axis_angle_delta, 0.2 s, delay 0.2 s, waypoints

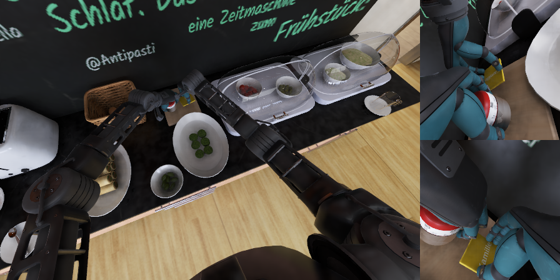R 741 -83 80, 1 0 -100, 98 18 1, 47, tips 15 17 124, 21 77 125, 4 80 126, -13 72 122. L 719 8 83, 28 8 -96, -45 89 -6, 56, tips 15 -12 124, 21 -83 125, 4 -83 125, -12 -77 121. Base. Head -21 67. Camera 214 -21 705, 36 -14 -92, -36 -93 0

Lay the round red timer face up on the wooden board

right position: 0.2 -0.1 -3.8; rotation: 0.79 -0.13 -0.60 0.5; gripper: 3.2; thumb: 0.1 1.5 -0.2; index: 0.0 -0.9 -0.1; middle: 0.0 -0.7 -0.1; ring: 0.0 0.0 0.0
left position: 0.2 -0.1 -3.6; rotation: 0.36 -0.62 -0.70 0.4; gripper: 4.1; thumb: 0.0 -1.8 -0.2; index: 0.0 1.0 -0.1; middle: 0.0 0.6 -0.1; ring: -0.1 0.1 0.1
base: 0.0 -0.1 0.0
